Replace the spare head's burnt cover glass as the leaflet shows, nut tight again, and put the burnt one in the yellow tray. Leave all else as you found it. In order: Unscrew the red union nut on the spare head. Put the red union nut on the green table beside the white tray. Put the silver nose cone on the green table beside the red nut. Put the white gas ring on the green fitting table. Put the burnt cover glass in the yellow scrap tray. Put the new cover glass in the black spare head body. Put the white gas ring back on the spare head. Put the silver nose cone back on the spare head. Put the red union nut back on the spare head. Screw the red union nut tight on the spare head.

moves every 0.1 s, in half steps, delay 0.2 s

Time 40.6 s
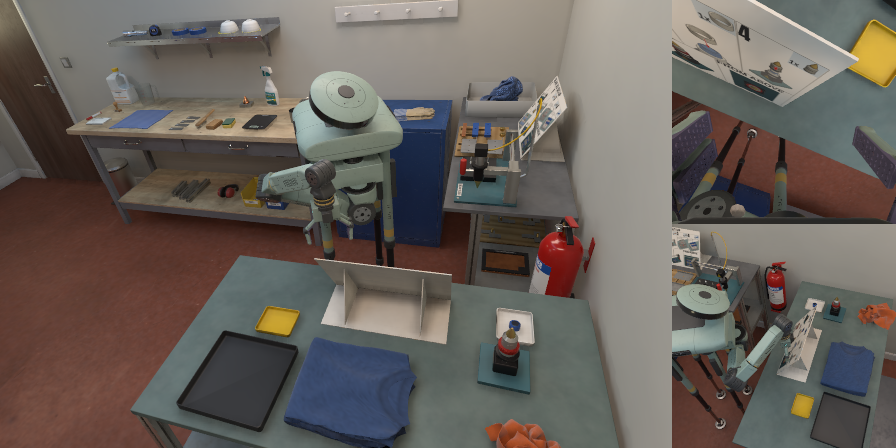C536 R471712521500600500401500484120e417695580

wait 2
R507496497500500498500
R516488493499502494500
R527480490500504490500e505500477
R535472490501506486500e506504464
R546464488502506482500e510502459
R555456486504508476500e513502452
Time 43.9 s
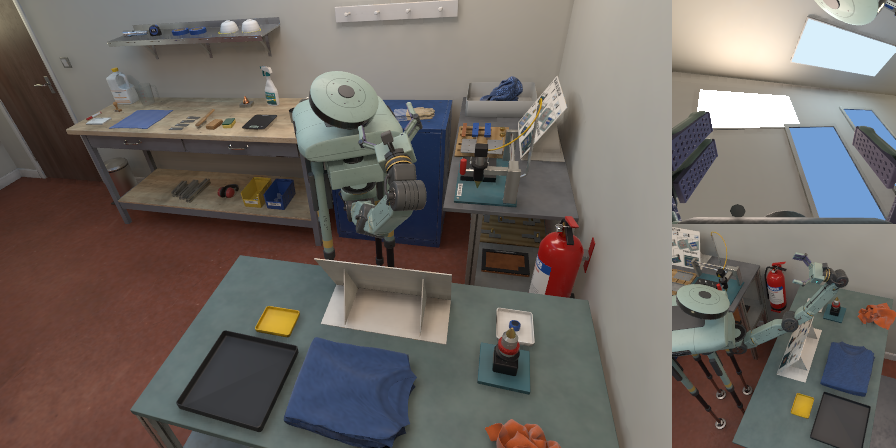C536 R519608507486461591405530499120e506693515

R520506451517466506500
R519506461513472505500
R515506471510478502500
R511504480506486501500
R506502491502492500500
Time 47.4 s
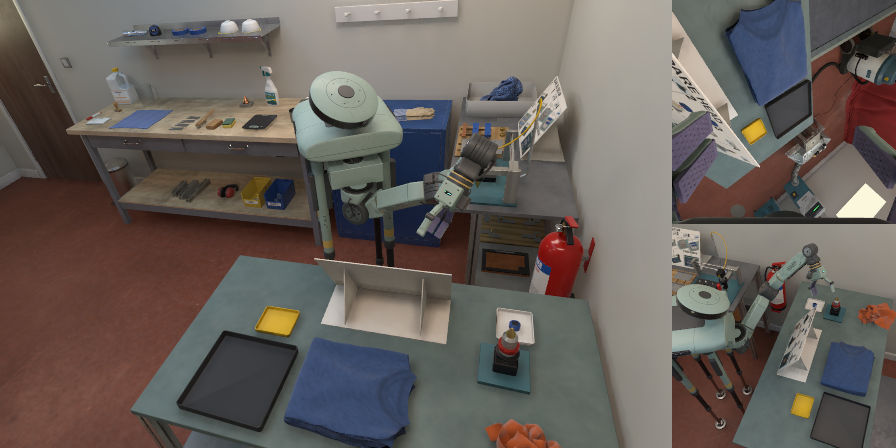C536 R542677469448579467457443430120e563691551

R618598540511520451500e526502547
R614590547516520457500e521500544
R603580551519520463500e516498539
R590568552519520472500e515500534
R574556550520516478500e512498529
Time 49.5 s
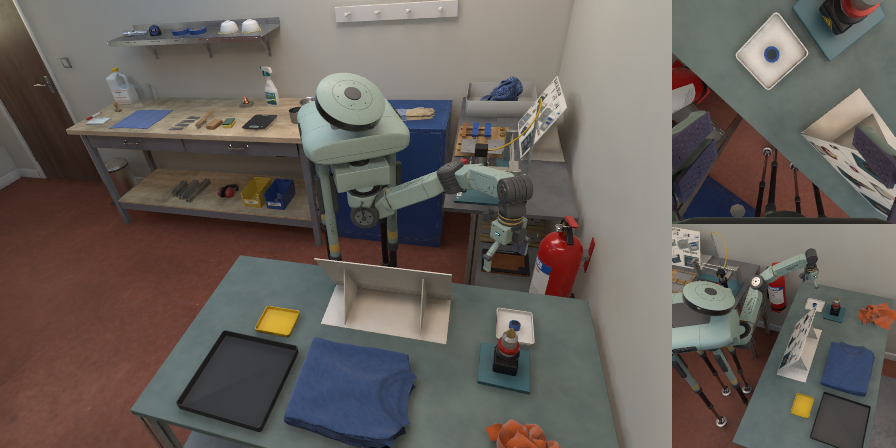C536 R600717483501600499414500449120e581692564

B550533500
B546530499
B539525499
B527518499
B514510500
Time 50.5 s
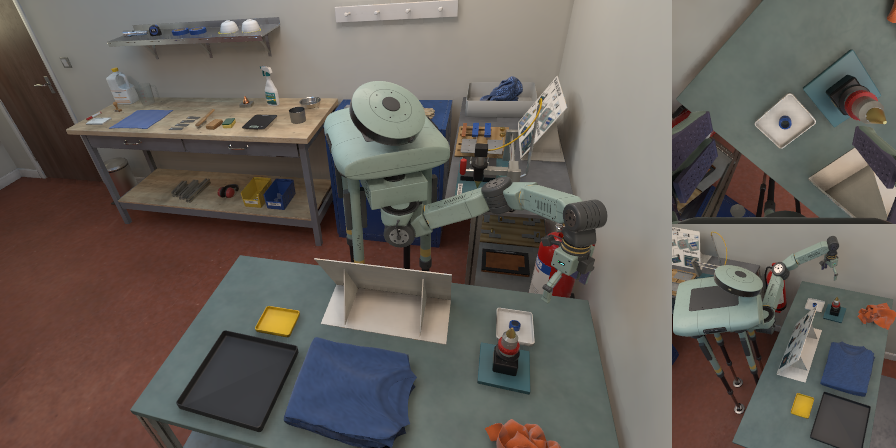C536 R627717453500600500414500449120e608692534

hold
hold
R491504496500504500460
R477508493500508500460
R459514484500514500460
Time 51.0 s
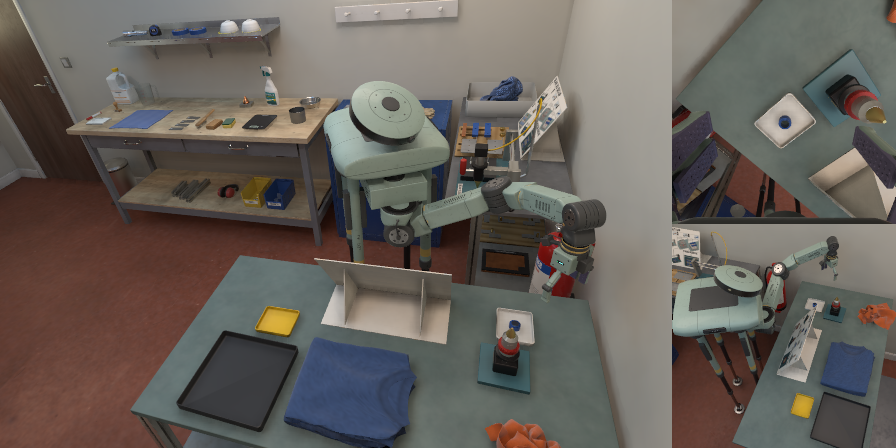C536 R627717453501600500414500449120e608692534

R445518479500518500460
R432524474500520500464
R427528470500520500500
R423530470500520500500
R423530468500520502500
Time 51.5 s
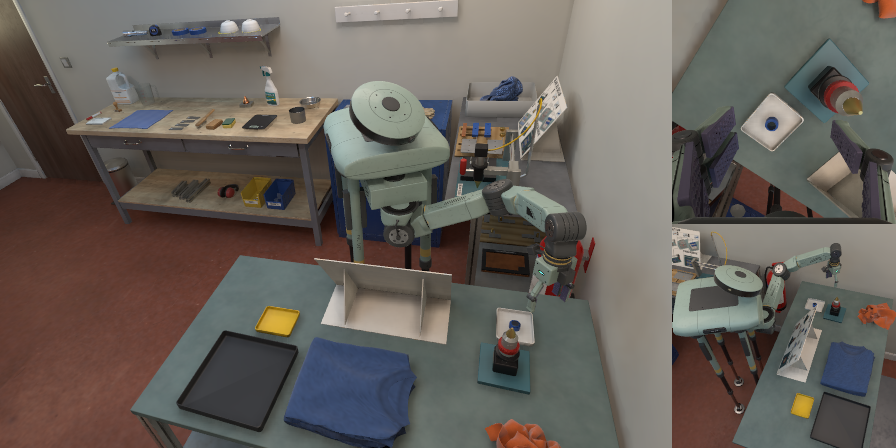C536 R614722448501600499408501462084e608694532

R429526471500520502500
R438522475500520502500
R453518483500516500500
R470512489500512500500
R485506494
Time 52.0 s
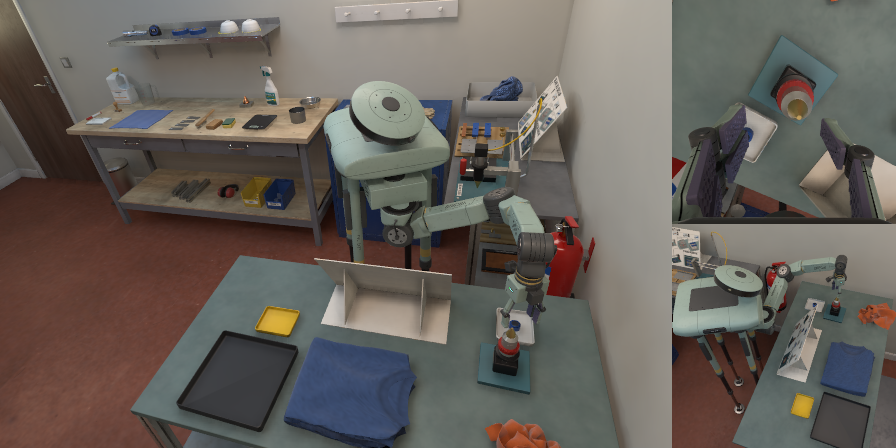C536 R596729440500600499402500479070e607697526

hold
hold
R502528500
R502556500
R501578502
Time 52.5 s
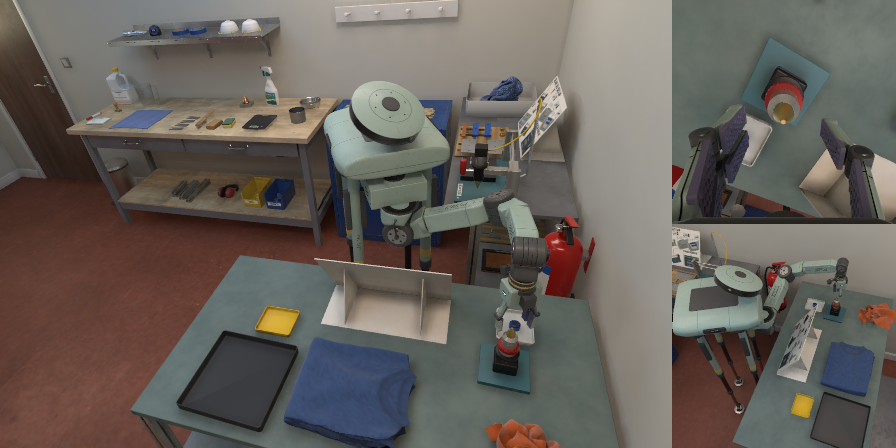C536 R593730439501600499402500483070e607697524

R501582502e518532512
R501574502
R500556500
R500532500
hold
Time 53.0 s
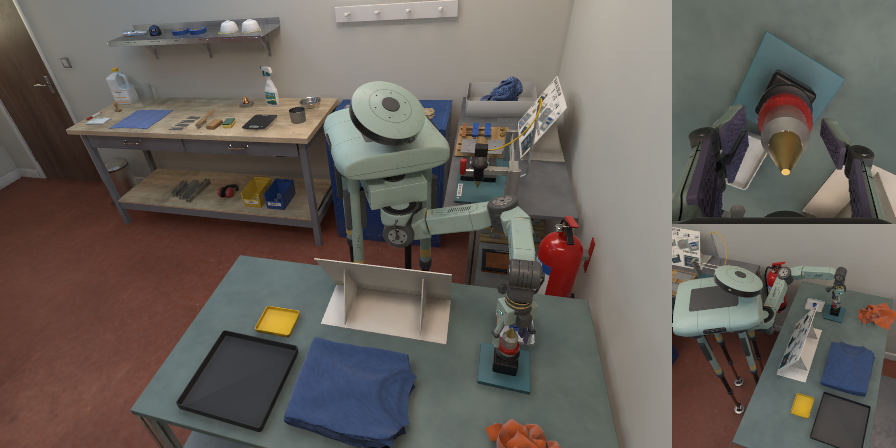C536 R593749440501600500402500482070e611705527

R500500500
hold
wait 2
R498502500500500500471
hold
hold
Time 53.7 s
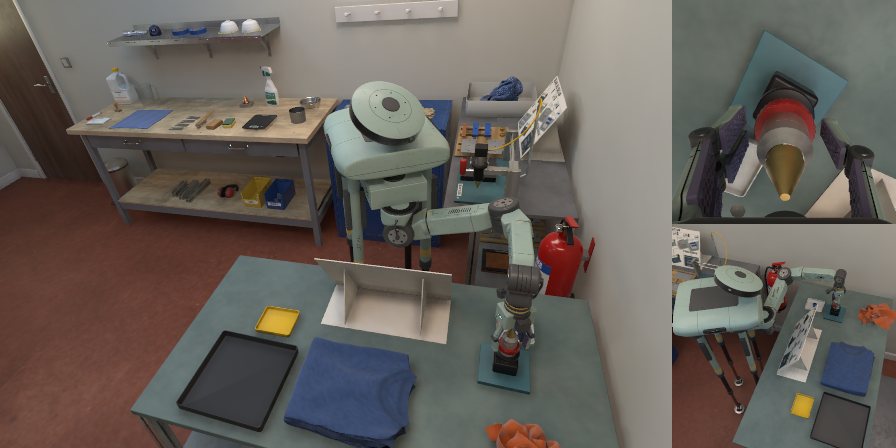C536 R593752440500600499402500483070e612707527

hold
hold
hold
hold
hold
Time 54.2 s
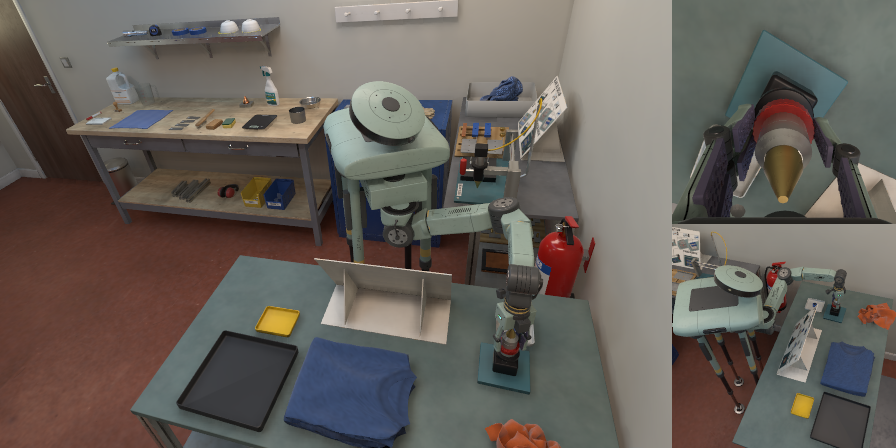C536 R593752440500600499402500483055e612707527

R500500500500496500500
R500500502500472500500
R500500502500444500500
R500498502500416500500
R500498502500396500500
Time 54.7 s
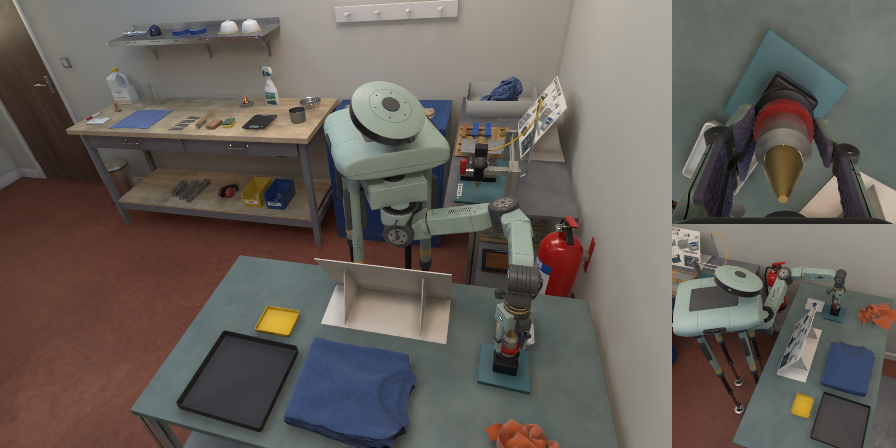C536 R593752440501600499405500470054e612707527

R500498502500388500500
R500498502500386500500
R498498501500384500500e495484503
R498498501500386500500e498494500
R498498501500386500500
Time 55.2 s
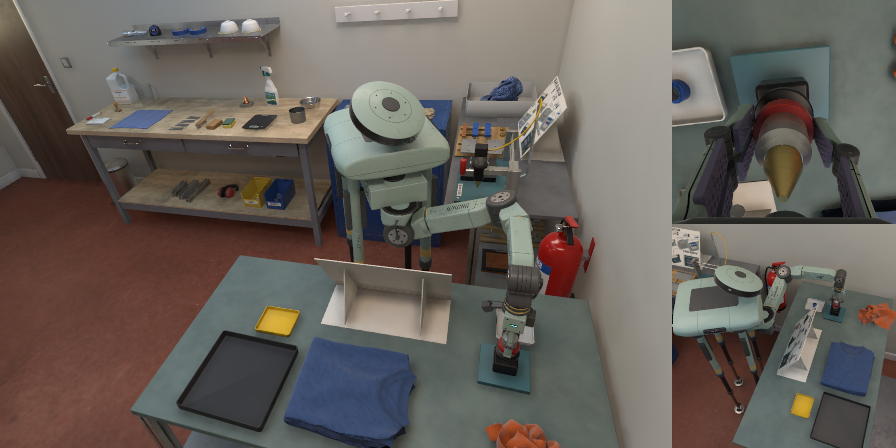C536 R593752440501600500468500405054e610701528

R498498501500386500500e500502500
R498498501500384500500
R498498501500384500500e500496502
R498498500500386500500e502504499
R498498500500384500500
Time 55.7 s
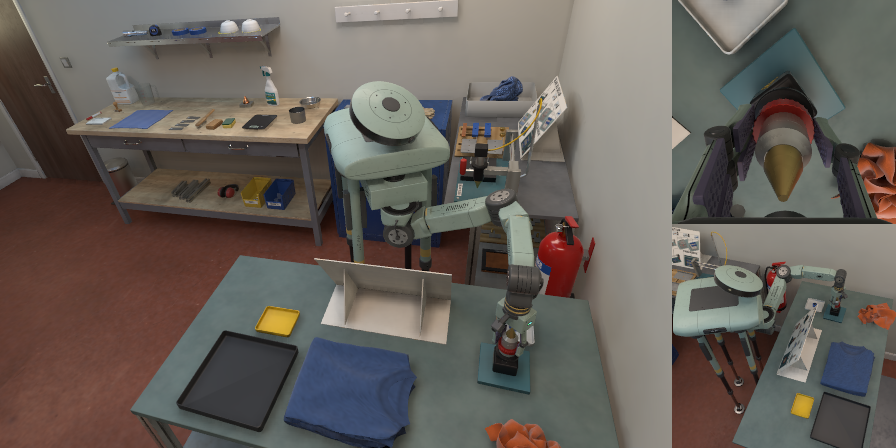C536 R593752440501600501564500423054e610700528

R498498500500388500500e500502500
R498498500500386500500e502506500
R498498500500388500500
R498498500498384500500e502502500
R498498500500386500500
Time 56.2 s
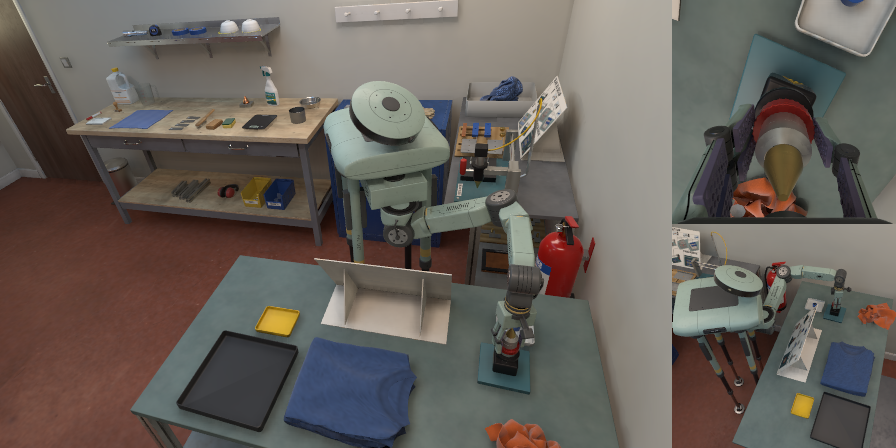C536 R592752440500600501599500516054e610701528

R498498500500386500500e498496501
R498498500500386500500e502504500
R500498500500388500500
R500498500500386500500e503508497
R500498500500386500500
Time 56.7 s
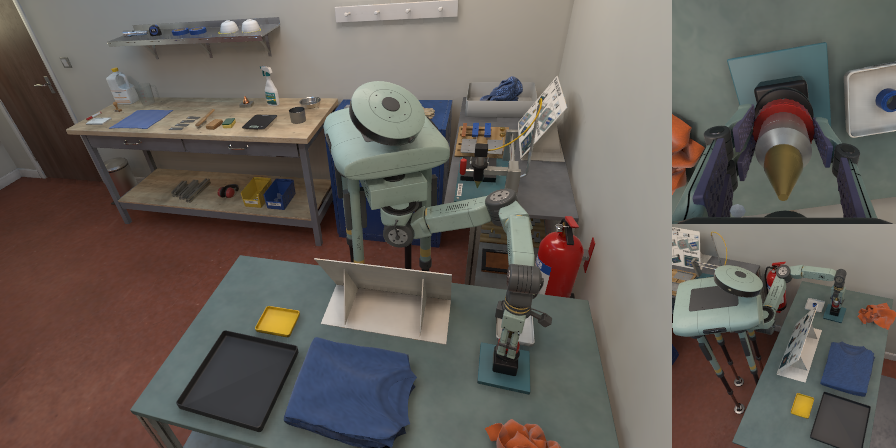C536 R592752440499600500538500593054e610700528

R500498500500384500500e496492499
R500498500500388500500e500502498
R500498500500402500500
R500498500500420500500e498494500
R500498500500452500500
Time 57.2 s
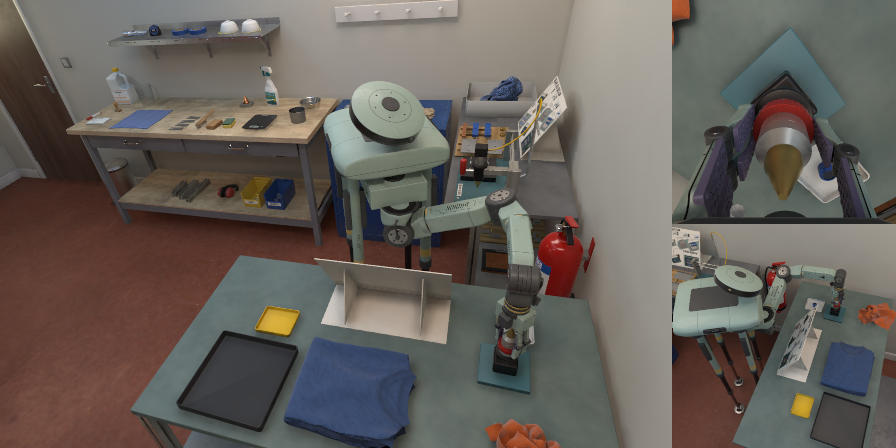C536 R592752440499600499441500581054e610700528

hold
R500498502500496500500
hold
hold
R500498502500500500514
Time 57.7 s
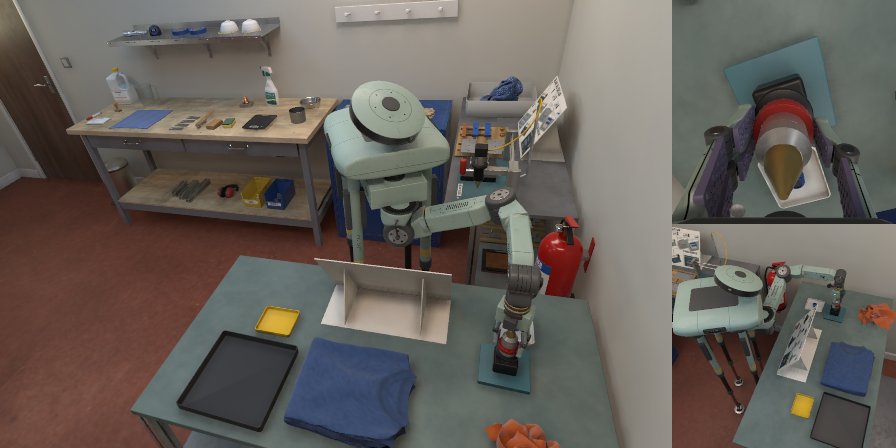C536 R593752439500600499420500560054e610699529

R500498502500500500508
hold
hold
R500500498500506500500
R500500500500528500500
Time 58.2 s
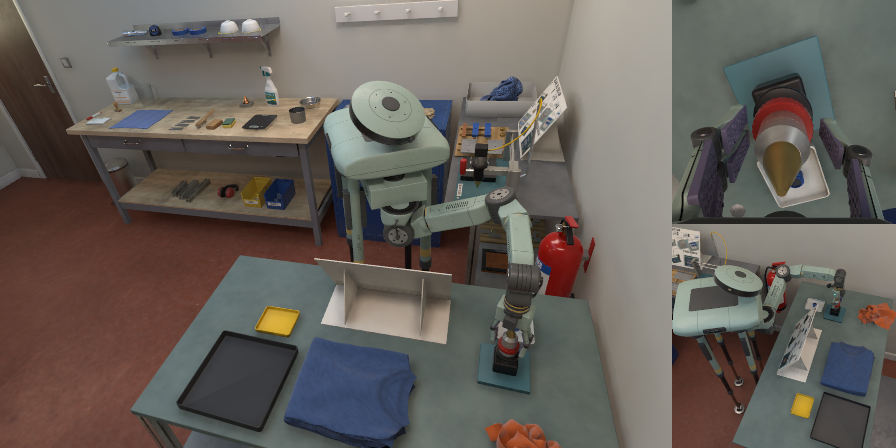C536 R593752440500600499420500560068e610699529

R500500500500556500500
R500500500500584500500
R500500498500604500500
R500500500500612498500
R500502500500614498500
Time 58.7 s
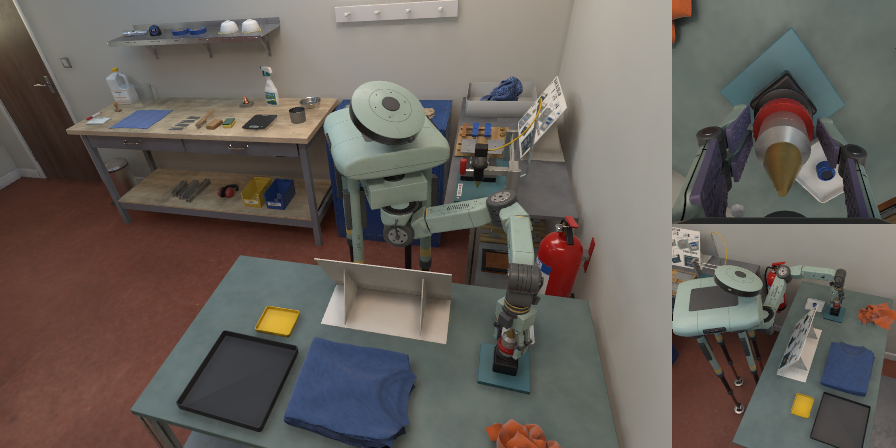C536 R592752440499600499455500589062e610702528

R500502500500614500500
R500500500500614500500e508530494
R500500500500614500500
R500500500500616500500
R500500500500614500500e498496500
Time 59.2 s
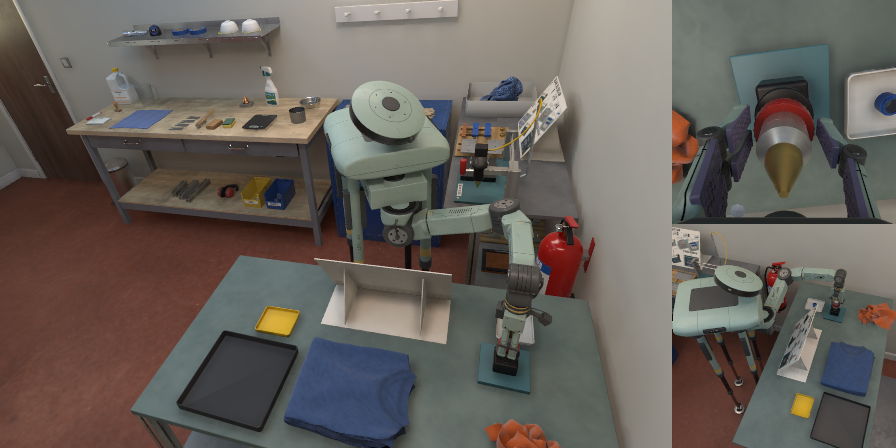C536 R592752440499600500553500585062e612708527

R500500500500612500500
R500500500500612500500
R500500500500614500500e500504498
R500500500500614500500e497486503
R500498500500612500500
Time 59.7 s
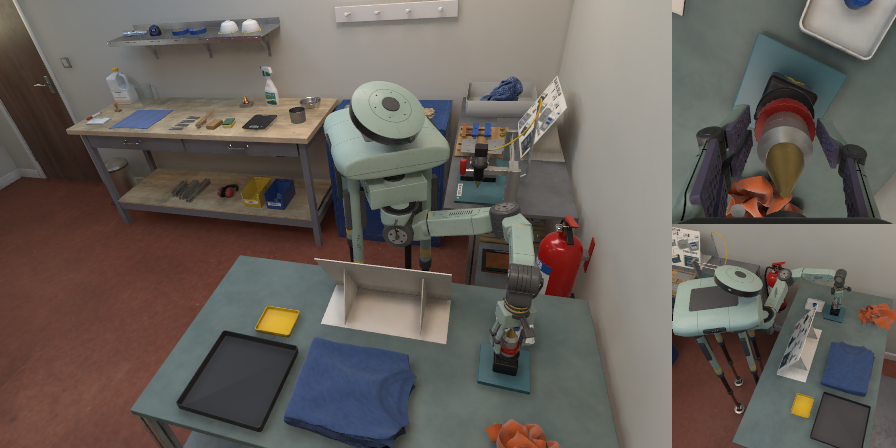C536 R592752440499600501600501498062e612711526

R500500500500614500500
R500502500500612500500e501502502
R500502500500612500500e499490506
R500498500500614500500
R500500500500616500500
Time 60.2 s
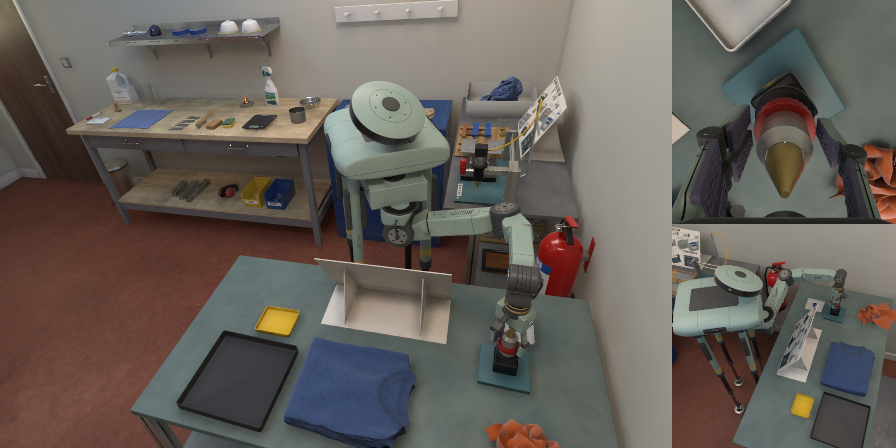C536 R592752440501600501551500414062e612710526

R500500498500614500500e500496502
R500502500500612500500e499490504
R500500502500614500500
R500500500500616500500e502510499
R502500499500614500500e498492501
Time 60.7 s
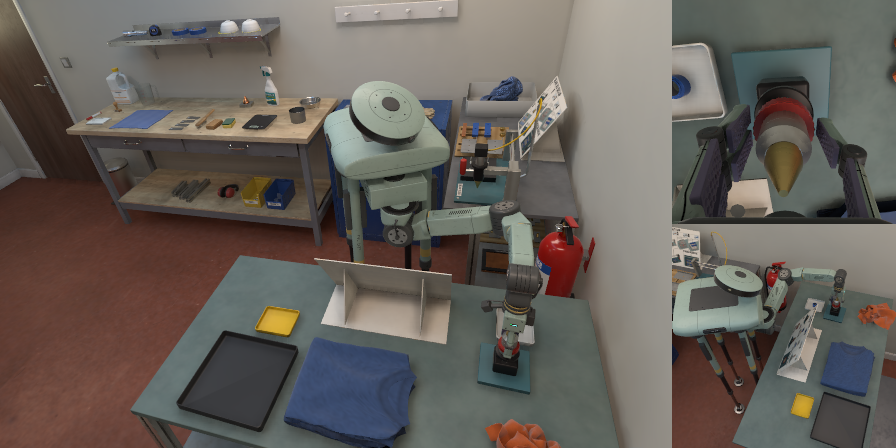C536 R593752440501600500452500412062e612709526

R500500500500600500500
R500500502500582500500
R500500500500562500500
R500500498500542500500
R498500500500520500500
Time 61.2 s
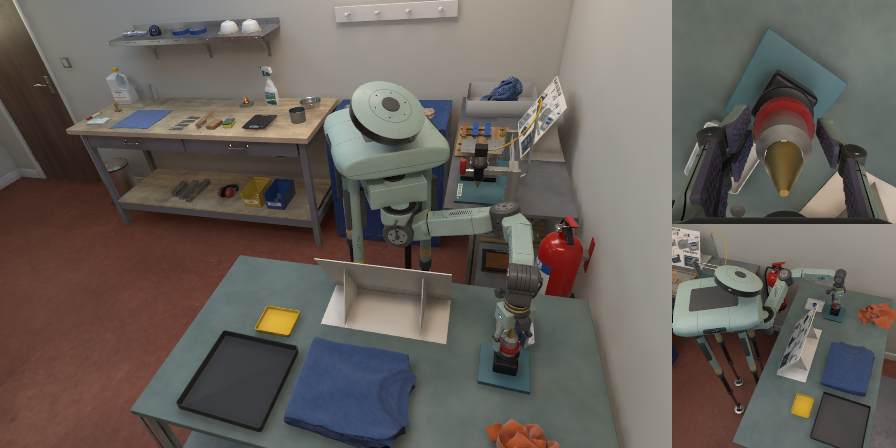C536 R593752440500600499402500482062e613711526

R498500500500506500500
hold
R500500500500500500479
hold
hold
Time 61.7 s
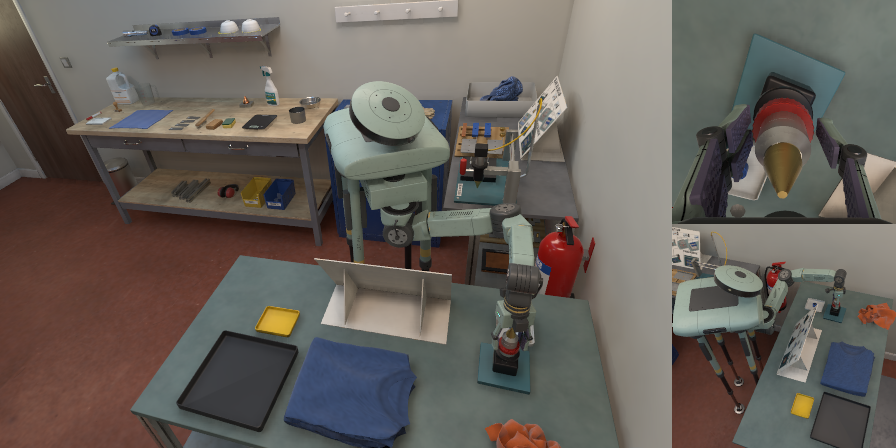C536 R593752440500600499400500496062e613712526

hold
hold
hold
R500500500500494500500
R500500500500468500500
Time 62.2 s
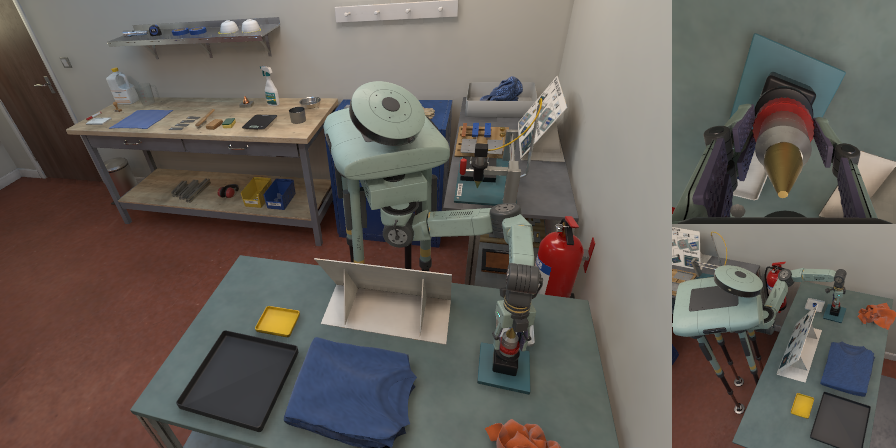C536 R593752440500600499400500496054e613712526

R500500500500438500500
R500500502500410500500
R500498502500394500500e494472507
R500498502500386500500
R500498502500386500500
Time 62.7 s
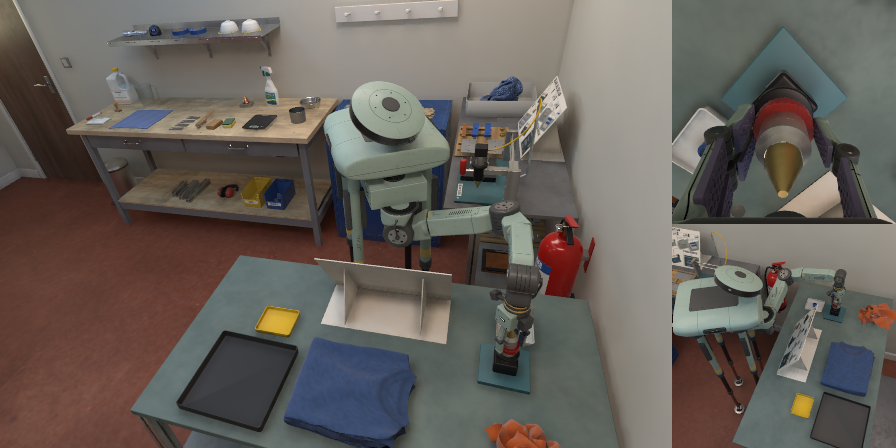C536 R593752440501600499415500448054e612710526

R500498502500382500500
R500498502500384500500
R500498502500384500500
R500498502500386500500
R498498501500384500500e500496502
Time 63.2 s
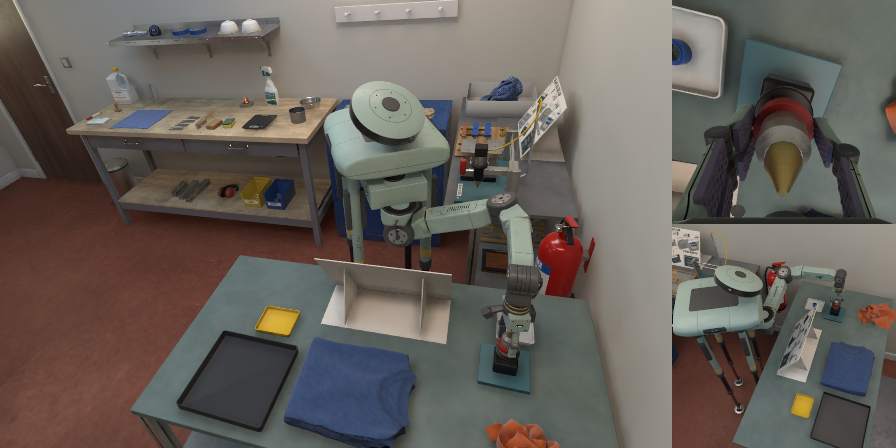C536 R593752440501600500502500400054e610703528

R498498501500384500500
R498500501500386500500e501502502
R498500501500384500500e501504502
R498500501500382500500
R498500501500382500500e501502502
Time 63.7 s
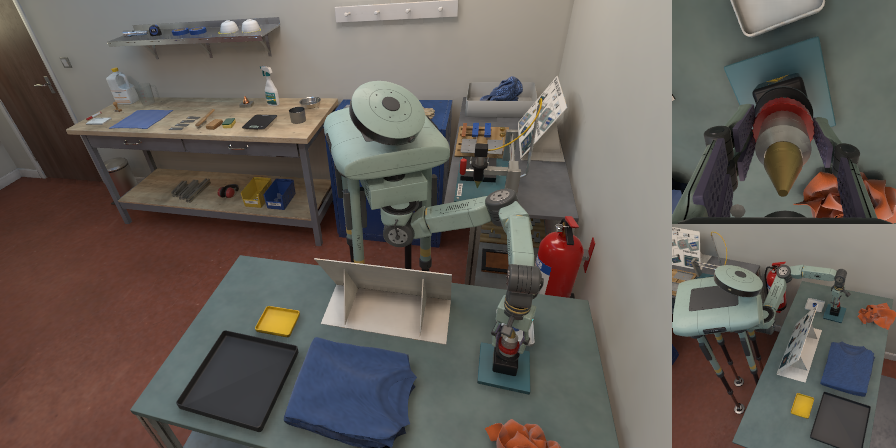C536 R592752440500600501587500450054e610700528

R498500501498386500500
R498500501500384500500e501500504
R498500501500382500500e502506500
R498500501500386500500
R498500501500386500500e502506499
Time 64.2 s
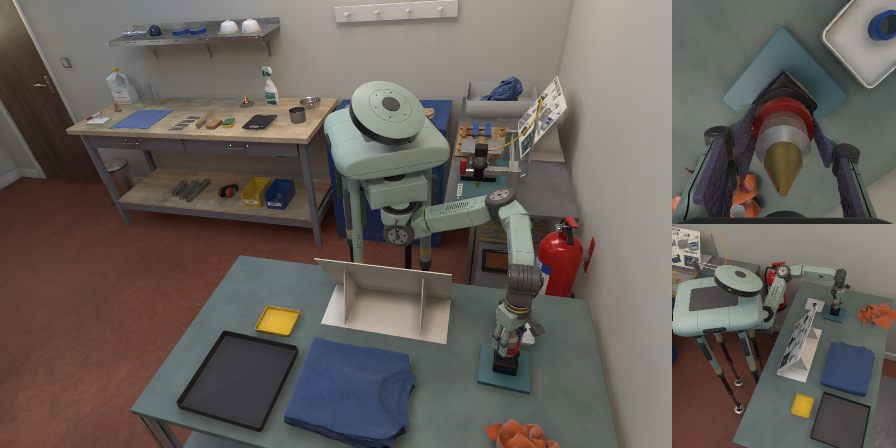C536 R592752440500600500586500551054e609700528

R498500501500386500500
R498500501500386500500e500498500
R498500501500384500500e502506499
R498500501500384500500
R498498500500386502500
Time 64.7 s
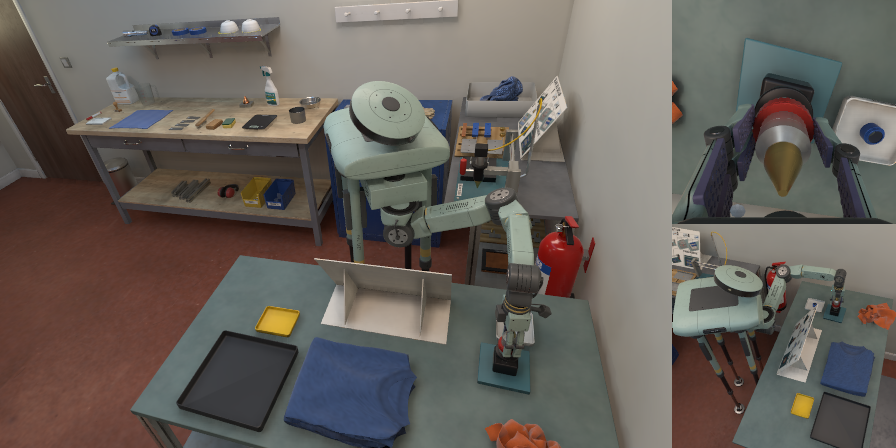C536 R592752440500600500500500600054e610700528

R498500500500394500500e500498502
R498500500500410500500e504510499
R498500500500444500500
hold
hold
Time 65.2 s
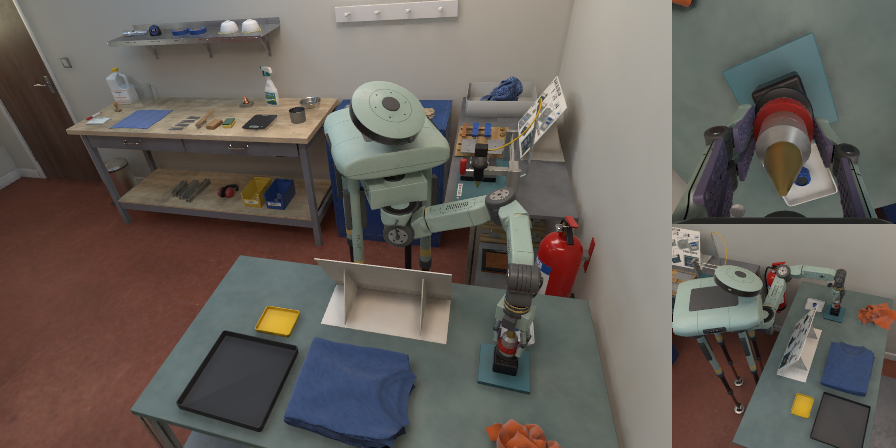C536 R593752440500600500421500561054e609699528

hold
R500500502500500500514
R500500502500500500508
hold
hold
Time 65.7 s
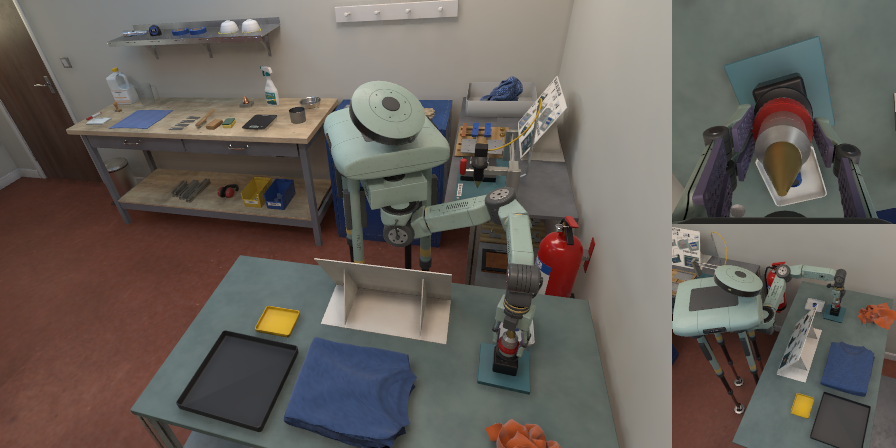C536 R593752440500600500418500558058e609699528

R500500498500516500500
R500500498500542500500
R500500500500572500500
R500500500500596500500
R500500500500608500500
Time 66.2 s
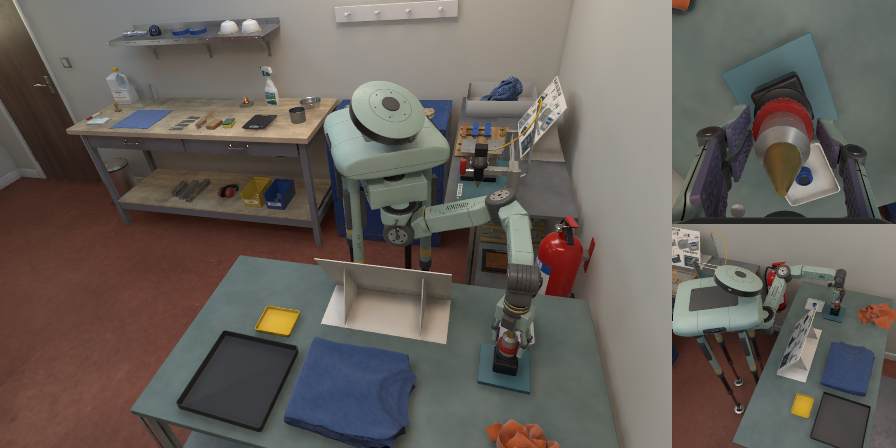C536 R592752440500600500431500573062e610700528

R500500500500614500500
R500502500500614500500e508532492
R500500500500614500500
R500500500500614500500
R500500500500614500500
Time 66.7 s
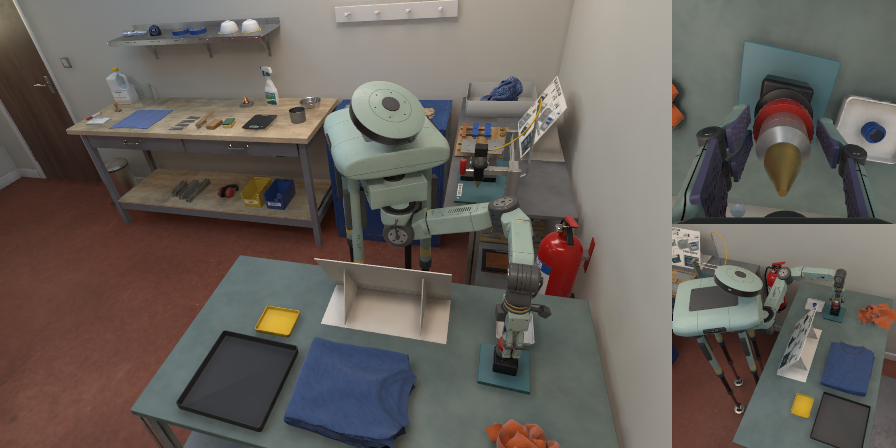C536 R592752440499600500523500597062e612706527

R500500500500616500500e501508496
R500500500500614500500e498494500
R500500500500614500500
R500500498500616500500
R500500498500616500500e498492500
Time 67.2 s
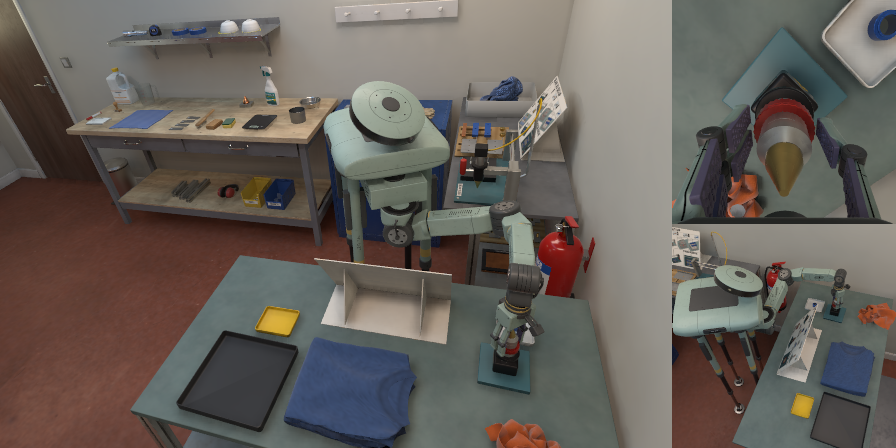C536 R592752440499600501595500531062e612710526

R500502500500614500500
R500500502500614500500
R500502500500616500500e500502500
R502500499500614500500e497486505
R500498500500614500500
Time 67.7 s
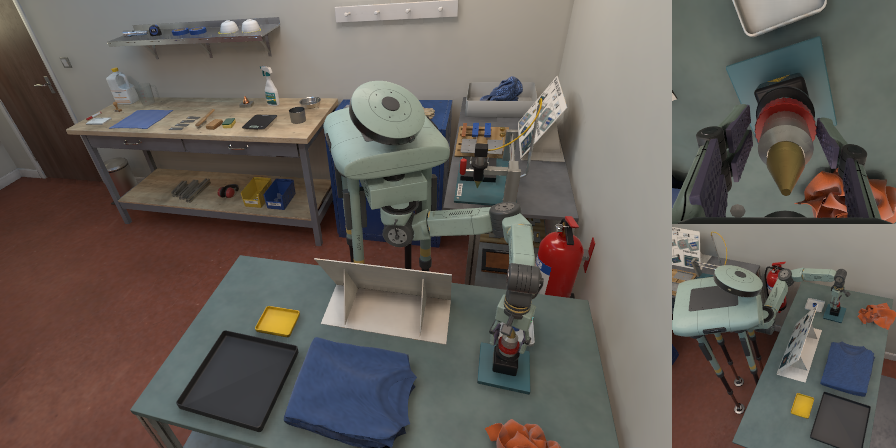C536 R592752440500600501575501434062e612711526

R500498500500614500500
R500500500500614500500e501498504
R500500500500614500500e499490504
R500500502500614500500
R498500500500614500500
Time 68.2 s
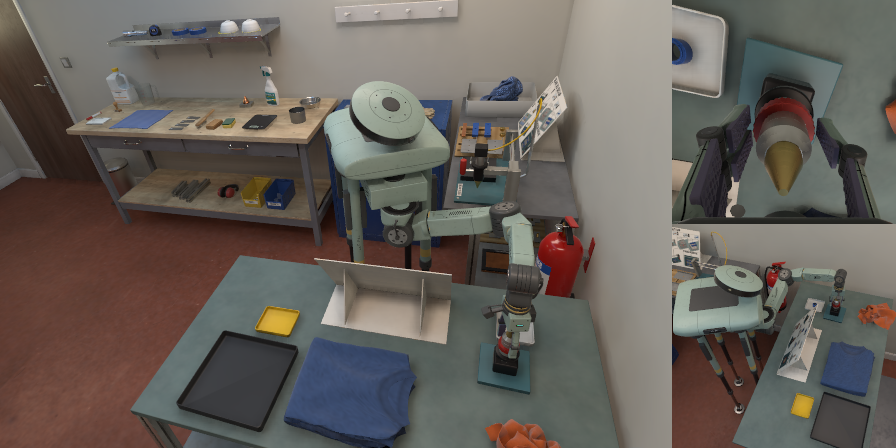C536 R593752440501600500481500402062e612710526

R500502498500616500500e499494504
R498500500500608500500
R500498502500594500500
R500500500500572500500
R500502498500552500500
